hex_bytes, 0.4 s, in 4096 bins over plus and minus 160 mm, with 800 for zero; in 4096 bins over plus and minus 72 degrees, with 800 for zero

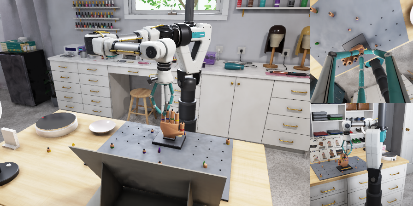R 37 451 935, 0 100 0, -18 0 98, 18, tips 0 -16 199, 14 8 199, -13 8 199. Base. Camera 611, 0 40 92, 100 1 0

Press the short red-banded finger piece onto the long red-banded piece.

79A5AF5018037FC6FFDA28007C881181C8218107D0811810800800800
